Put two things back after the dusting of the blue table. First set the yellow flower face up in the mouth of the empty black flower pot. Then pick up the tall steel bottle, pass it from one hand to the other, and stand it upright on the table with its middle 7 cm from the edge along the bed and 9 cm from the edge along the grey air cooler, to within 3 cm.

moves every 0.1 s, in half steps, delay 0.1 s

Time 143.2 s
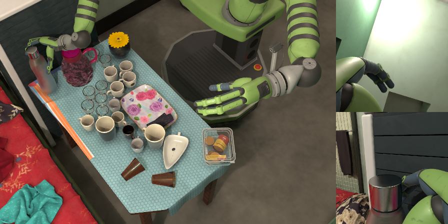C558 R356823518443578473429471565107t515480643i523602644m506602644e437743596 L519701387410542511534552578112t515523643i523395644m506395644e591697493

R508438510
R513422514
R520408518
R531400523
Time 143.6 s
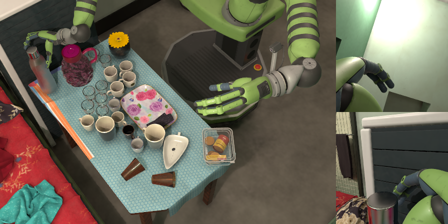C558 R357814519443578473430471565107t515480643i523602644m506602644e438736598 L519701387410542511534552578112t515523643i523395644m506395644e591697493

R544400530
R553408533
R558422532
R553436526
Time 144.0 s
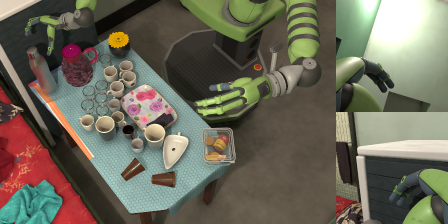C558 R366795524443577472429471565107t515480643i523602644m506602644e441718607 L519701387410542511534552578112t515523643i523395644m506395644e591697493

R544448522
R531462516
R518478511
hold
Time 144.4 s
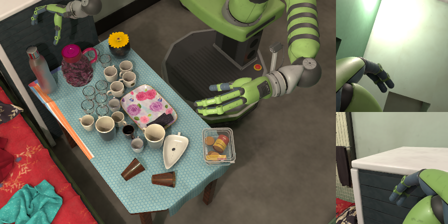C558 R373787527443577472429471565107t515480643i523602644m506602644e444712610 L519701387410542511534552578112t515523643i523395644m506395644e591697493

hold
hold
hold
hold
